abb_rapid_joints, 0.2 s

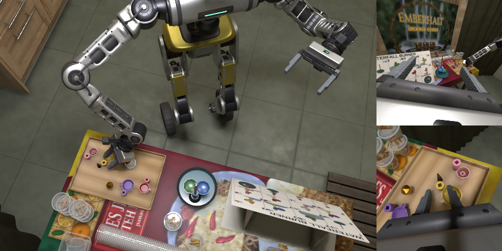R joints 66 64 -112 99 -145 80 141, 369 -482 755, 11 -67 -74, -99 -16 0, 38. L joints 6 41 21 130 -78 65 -36, 398 200 1128, 52 -84 -13, -85 -51 -13, 110. Torso joints 413. Camera 821 -287 2070, -36 10 -93, 26 97 0
T_ROB_R: MoveAbsJ [66.1,64.3,-111.9,99.0,-145.4,80.0,141.1], vmax, fine, tool0;
T_ROB_R: g_MoveTo 38.0;
T_ROB_L: MoveAbsJ [6.0,41.1,21.0,130.0,-77.9,64.8,-36.2], vmax, fine, tool0;
T_ROB_L: g_MoveTo 110.0;
Set_torso [412.6];

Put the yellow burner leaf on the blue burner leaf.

T_ROB_R: MoveAbsJ [66.3,64.4,-110.9,97.4,-143.0,80.7,141.3], vmax, fine, tool0;
